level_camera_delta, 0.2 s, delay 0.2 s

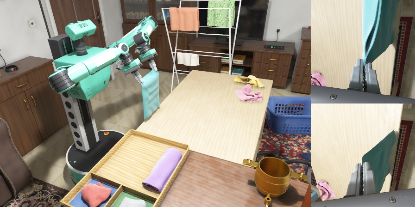R -128 601 1295, 45 88 -14, -84 47 25, 3. L -45 600 1454, 37 88 -29, -69 47 54, 3. Base. Camera 1668, -3 51 86, 100 7 0

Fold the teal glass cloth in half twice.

R504511499500500501497 L502510497500499500503 B500500500
